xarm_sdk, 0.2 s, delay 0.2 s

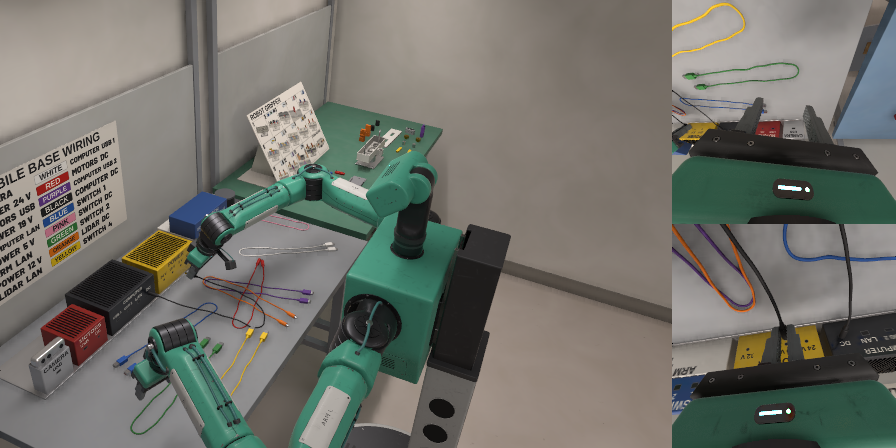R 682 -30 74, 43 0 -90, 1 100 0, 10. L 458 449 174, 38 -14 -91, 34 94 0, 60. Base. Camera -153 1166 1178, 27 -80 -53, -92 -37 9
right.set_servo_cartesian([682.0, -29.7, 73.7, -179.9, 25.3, 179.7])
right.set_gripper_position(77)
left.set_servo_cartesian([457.8, 449.4, 173.8, 180.0, 24.0, 159.9])
left.set_gripper_position(463)
base.move(0.0, 0.0, 0.0)

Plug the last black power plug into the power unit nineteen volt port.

right.set_servo_cartesian([715.2, -30.0, 55.8, -179.8, 25.6, 179.0])
right.set_gripper_position(3)
left.set_servo_cartesian([457.6, 449.1, 174.1, 179.9, 24.0, 159.9])
base.move(0.1, 0.0, 0.0)
